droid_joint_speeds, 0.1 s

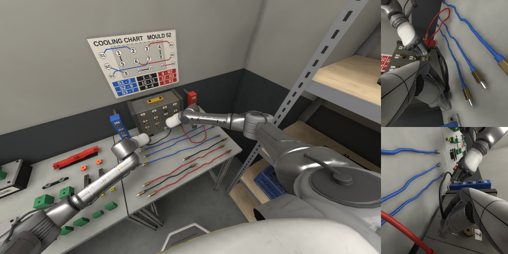R joints 52 38 -65 82 78 -29 -74, 757 -86 78, 65 11 -75, -21 98 -3, 0, tips 18 40 122, 19 61 124, 7 48 68, -11 46 60. L joints 32 33 -57 96 8 -44 -6, 688 109 57, 59 25 -76, -39 92 0, 0, tips 18 -40 123, 19 -62 124, 7 -49 69, -11 -46 61. Torso joints 873. Base. Camera 131 -27 713, 65 -22 -73, -32 -95 0

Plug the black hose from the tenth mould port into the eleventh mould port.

[-0.03, 0.03, 0.00, 0.08, -0.09, 0.01, 0.09, 1.00, 0.000, 0.000, 0.000, 0.000, 0.000, 0.000, 0.000, 0.000, 0.000, 0.000, 0.000, 0.000, -0.01, 0.00, 0.00, 0.02, -0.01, -0.01, 0.00, 1.00, 0.000, 0.000, 0.000, 0.000, 0.000, 0.000, 0.000, 0.000, 0.000, 0.000, 0.000, 0.000, 0.000, 0.004, 0.001, 0.01]
